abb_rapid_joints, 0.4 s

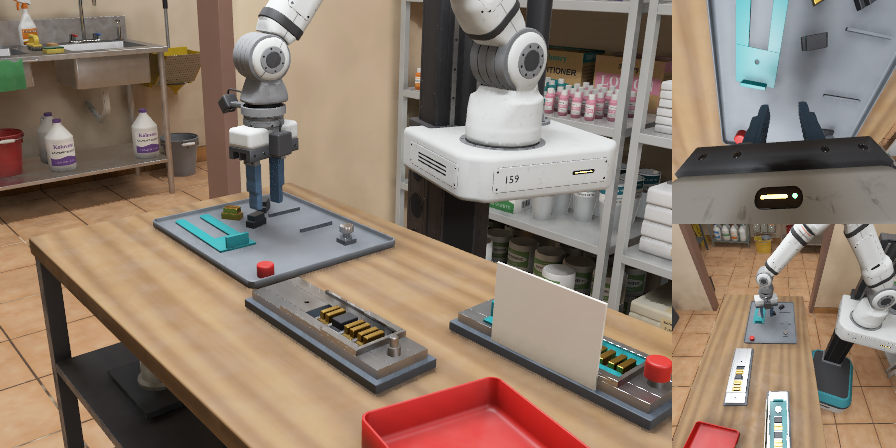R joints 76 36 106 0 38 -109, 185 -507 961, 0 0 -100, -55 84 -1, 37. Torso joints 580. Base. Camera 1274 -756 1316, -89 30 -34, 32 95 0
MoveAbsJ [76.2,35.6,106.5,0.2,37.6,-109.4], vmax, fine, tool0;
g_MoveTo 37.5;
Set_torso [580.0];
Set_base [0.0,0.0,0.0];

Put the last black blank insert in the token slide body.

MoveAbsJ [85.6,35.8,108.7,-0.1,35.6,-122.2], vmax, fine, tool0;
